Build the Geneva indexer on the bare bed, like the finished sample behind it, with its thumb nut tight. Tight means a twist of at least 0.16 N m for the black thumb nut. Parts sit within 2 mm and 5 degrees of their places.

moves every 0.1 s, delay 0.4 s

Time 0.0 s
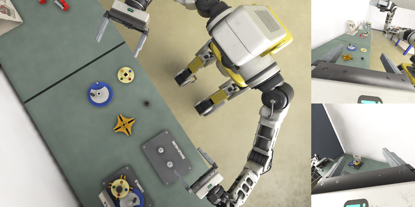C582 R473660312461507408408495539110e488711410 L532709226435507576576505564110e616744222

hold
B505500506
B516500521
R499501498 B531501539
L499502497 B542502552
B545502557
R500500499 B541502552
B530501538
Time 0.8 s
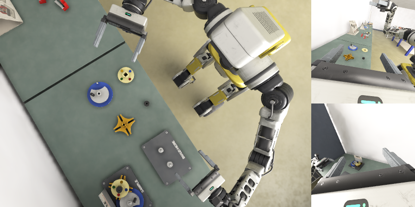C582 R470660302466507406406495533110e479711400 L534709220431507572572505569110e617744220

B515501519
hold
R502498504 L500498503
hold
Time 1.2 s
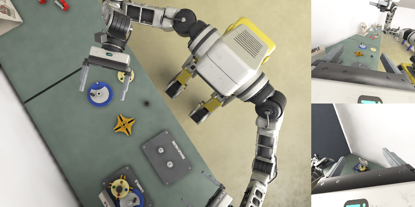C582 R463661272481507402402495519110e457711370 L538709200421507561561505579110e621744214

hold
hold
hold
hold
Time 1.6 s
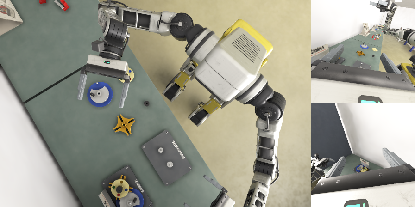C582 R463660271481507402402495518110e457711369 L539709200421507561561505579110e621744213

R494507498502502496497 L502506499501498496500
R488515496504504492489 L504513498502496490500
R478527493507508485500 L508524496503492482500
R470538491510512479491 L511533494504489476500
R467547492512515477500 L515537493505486472500
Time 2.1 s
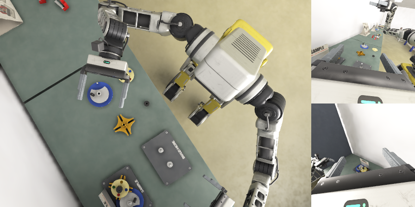C582 R462661271480508402402497519107e457711369 L539710200420508560560503580110e622744213

R467551494512517476490 L517537492505483471500
R469553498512519476500 L520536492505481472500
R471554501512521477490 L522534490504480473500
R473555505513522478500 L524532489503479474500
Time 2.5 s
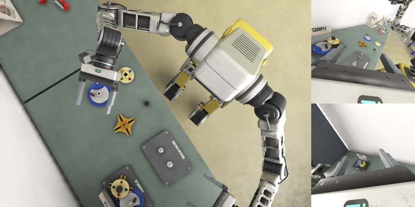C582 R451677267470528409409519536090e456713367 L544723197418531548544481587110e634740215

R475556508513523479491 L526529489503477475500
R479555512513525481500 L528526488502476477500e525470506
R481554516513527483490 L529523487500474478500e521469506
R484552519513528485500 L530519486498473479500
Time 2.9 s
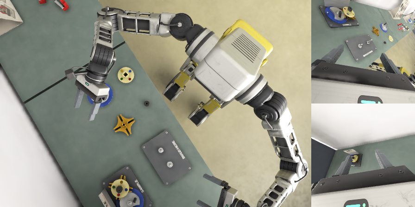C582 R438700267460556427434538565070e456715363 L553737193426561528506464593110e648730217

R487551522513528487495 L530515487496472481500
R490548525513529489500 L530511487494472484500
R492544528514530492500e500503492 L530507487493471486500
R496541529515530494500e498493495 L530502486491470488500
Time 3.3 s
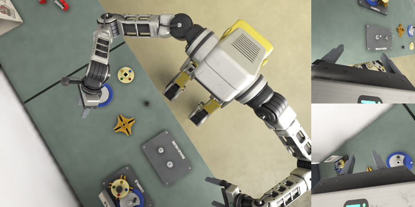C582 R430723274455578457475535590051e456718358 L565747188444583503459469586110e658716220

R497537531514530497500e497488495 L527499488490472490500
R499532531513528499500e498491496 L520498491491479494500
R501527527512524501500e499495496 L512498495494487497500
R502521518508516501500e499495497 L506498498497494498500
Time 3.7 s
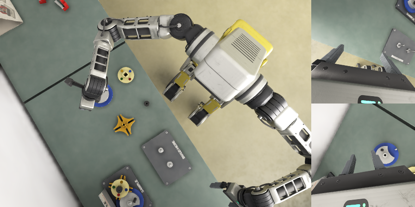C582 R426742285455589494520516597046e456719355 L578750182467591475422489562110e661715222

R501516509504509501500e499495499
R500511504502504500500e499495499 L500500500
R500506501e499495500
hold
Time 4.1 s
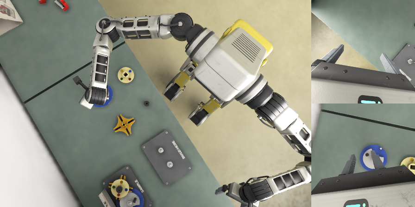C582 R426754296458587524552502585046e455716354 L584750180480590460410500544110e662716223

hold
hold
hold
R501508499
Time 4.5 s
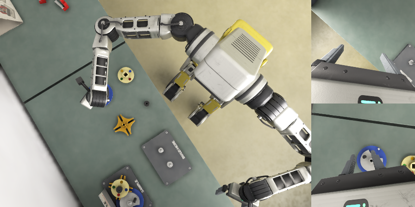C582 R426758297458587527555500583046e455715354 L584750180481590460410500544110e662716223

R501516498
R501521498
R500521499
R500516500
R500510500
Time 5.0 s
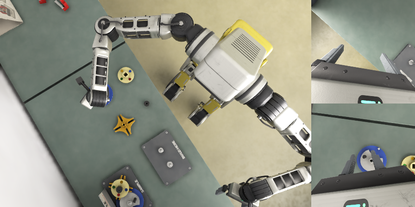C582 R427760297459587527555500584046e455716354 L584749180481590460410500544110e662716223

hold
R500501500
hold
hold
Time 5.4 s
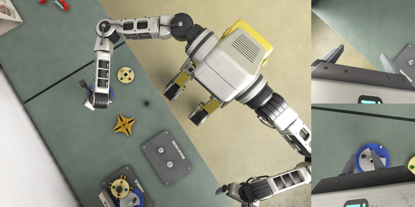C582 R427767296458587527555500584046e456718353 L584750180481590460410500544110e662716223

R500500500500500500460
R500500500500500500460
R500500500500500500460
R500500500500500500487
hold
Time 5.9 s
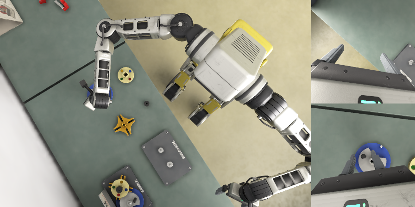C582 R427768296458587527555500584044e456719353 L584750180480590460410500544110e662716223

hold
R500497499
R501491499500499500500
R505484493500494500500
R513480485500486500500
R522481475500478500500
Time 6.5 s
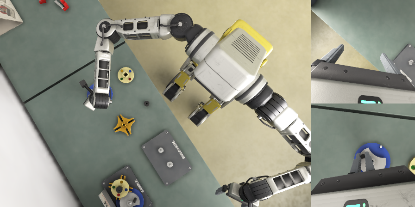C582 R427768296459587527555500584013e456719353 L584750180481590460410500544110e662716223

R529485467500471500500
R534490462500467500500
R536491461500465500500
R537491462500465499500
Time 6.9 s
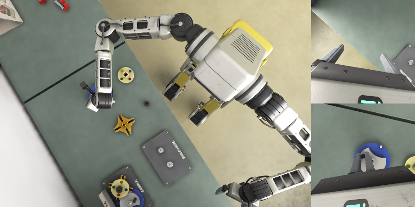C582 R432761290454587519538500592013e455716352 L584750180481590460410500544110e662716223

R537491464500465499500
R538492465500466500500e500495487
R539493466500466500500e500494487
R540493467500465500500
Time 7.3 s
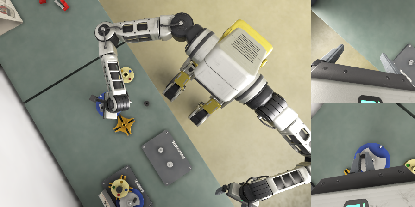C582 R447757274451587494488500599013e455716347 L584750180481590460410500544110e662716223

R540492469500465500500
R540492470500465500500
R540492470500466500500
R539492472500466500500
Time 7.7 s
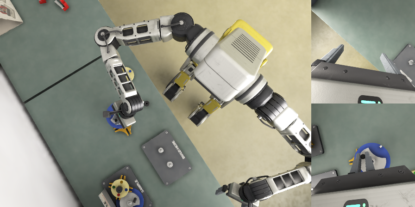C582 R463754260460587471441500581013e456714341 L584750180481590460410500544110e662716223

R539492473500465500500
R539493475500465500500
R538493476500465500500
R537492477500465500500
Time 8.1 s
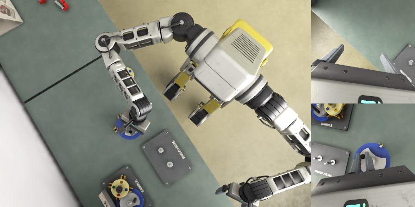C582 R481751247480587455409500541013e457714334 L584750180481590460410500544110e662716223

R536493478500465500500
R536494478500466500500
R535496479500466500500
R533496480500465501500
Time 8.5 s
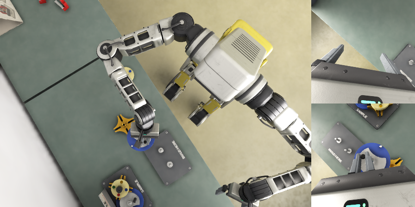C582 R497749237505587451400501490013e459713326 L584750180481590460410500544110e662716223

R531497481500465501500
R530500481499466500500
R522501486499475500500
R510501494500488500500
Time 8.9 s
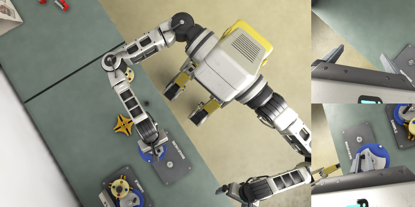C582 R512747228529587460418501443000e465713313 L584749180481590460410500544110e662716223

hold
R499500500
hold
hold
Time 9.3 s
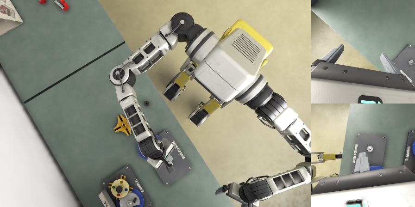C582 R521747222541587472443501418000e473713303 L584750180481590460410500544110e662716223

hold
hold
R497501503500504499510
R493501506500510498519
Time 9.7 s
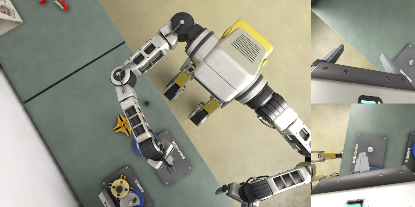C582 R521747222541587472443501418000e473713303 L584750180480590460410500544110e662716223

R487502510499518497500
R482504514499524496516
R478504517498529495500
R476504518498531495510
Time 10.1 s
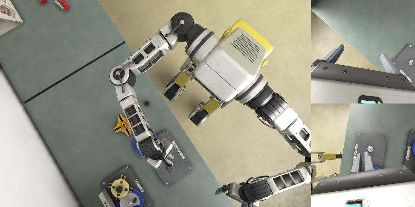C582 R520747223540586470438501422019e471714305 L584750180480590460410500544110e662716223

R476504519497532496500
R476505519497531496500
R478506517497528496500
R482507514497523497500
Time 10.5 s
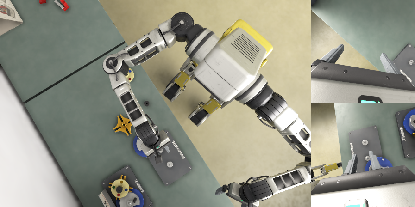C582 R511748230530583453412504452045e463716319 L584750180480590460410500544110e662716223

R488508509498515498500
R494509505500508499500
R498508501
R499506500
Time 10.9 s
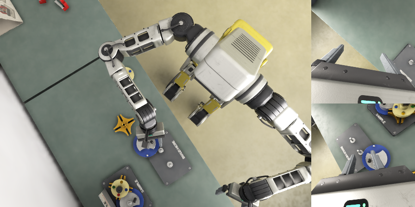C582 R502751237512579440401508491045e459719331 L584750180480590460410500544110e662716223

R500503500500500500500
hold
hold
hold
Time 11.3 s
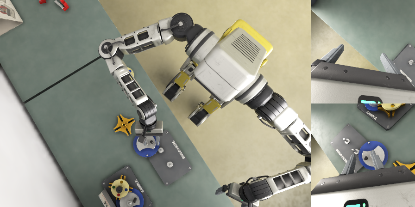C582 R500754238508579439400509498045e459721333 L584750180480590460410500544110e662716223

R500508500499500500500
R501516501
R501522502
R501522501499500500500
R500518500
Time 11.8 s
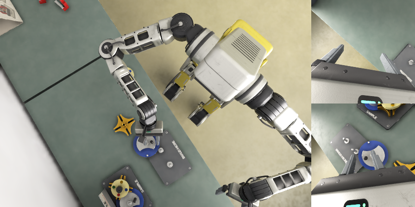C582 R500754238508579439400509498045e459722333 L584750180480590460410500544110e662716223

R500510500
R500504500
hold
hold
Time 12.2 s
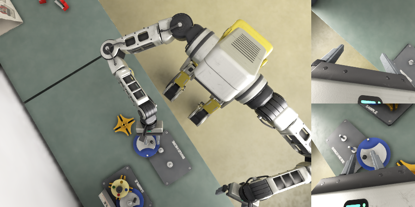C582 R500763239508578438400509498045e460726335 L584750180480590460410500544110e662716223

R500500500500500500460
R500500500500500500460
R500500500500500500467
hold
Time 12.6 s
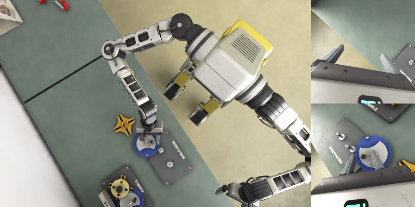C582 R500765238508578438400509498045e460727335 L584750180480590460410500544110e662716223

R500499500
R500494500
R500486500
R501473499500499500500
R504464497500498501500
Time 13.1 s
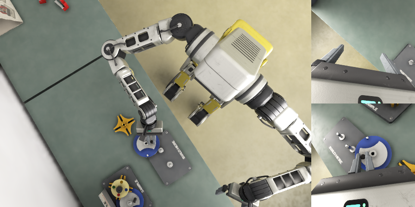C582 R500765238508578438400509498013e460727335 L584750180480590460410500544110e662716223

R512466490501495502500
R521473482502490503500
R531483474504486503500e511482459
R537490470504483504500
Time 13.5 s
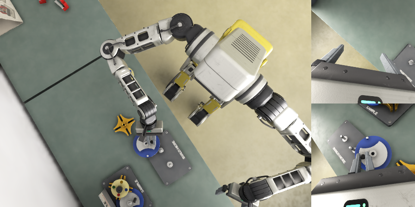C582 R501756238509579439400509497013e459722333 L584750180481590460410500544110e662716223

R538494470504483505500
R535495472503484505500
R529497477502487505500
R522498483502490504500
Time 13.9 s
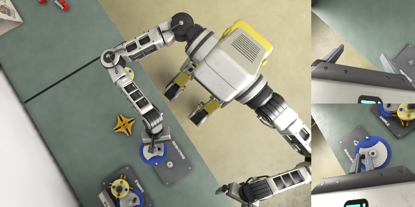C582 R513748228517582446403506478013e464716316 L584750180481590460410500544110e662716223

R515500488501493502500
R509502492500496501500
R504506496500498501500
R502507499
